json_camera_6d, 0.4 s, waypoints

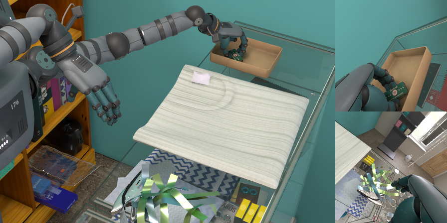R -164 -13 1231, -5 77 64, 89 32 -32, 96, tips 15 -12 123, 21 106 124, 4 106 125, -13 107 122, -28 104 102. L 217 -189 1809, 18 67 72, -90 40 -15, 23, tips 15 -28 124, 24 -65 125, 6 -65 125, -10 -43 56, -22 -42 51. Camera 2009, 4 -77 -64
{"right": {"position": [-0.164, -0.013, 1.231], "rotation": [0.448, -0.556, 0.700, 0.893, 0.318, -0.319], "gripper": 0.096, "thumb": [0.015, -0.012, 0.123], "index": [0.021, 0.106, 0.124], "middle": [0.004, 0.106, 0.125], "ring": [-0.013, 0.107, 0.122], "little": [-0.028, 0.104, 0.102]}, "left": {"position": [0.217, -0.189, 1.809], "rotation": [0.390, 0.627, -0.675, -0.903, 0.403, -0.148], "gripper": 0.023, "thumb": [0.015, -0.028, 0.124], "index": [0.024, -0.065, 0.125], "middle": [0.006, -0.065, 0.125], "ring": [-0.010, -0.043, 0.056], "little": [-0.022, -0.042, 0.051]}}

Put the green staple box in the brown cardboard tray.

{"right": {"position": [-0.164, -0.013, 1.231], "rotation": [0.448, -0.556, 0.700, 0.893, 0.319, -0.318], "gripper": 0.096, "thumb": [0.015, -0.012, 0.123], "index": [0.021, 0.106, 0.124], "middle": [0.004, 0.106, 0.125], "ring": [-0.013, 0.107, 0.122], "little": [-0.028, 0.104, 0.102]}, "left": {"position": [0.217, -0.188, 1.809], "rotation": [0.389, 0.628, -0.674, -0.904, 0.402, -0.148], "gripper": 0.029, "thumb": [0.015, -0.025, 0.124], "index": [0.024, -0.069, 0.125], "middle": [0.006, -0.069, 0.126], "ring": [-0.010, -0.043, 0.056], "little": [-0.022, -0.042, 0.051]}}
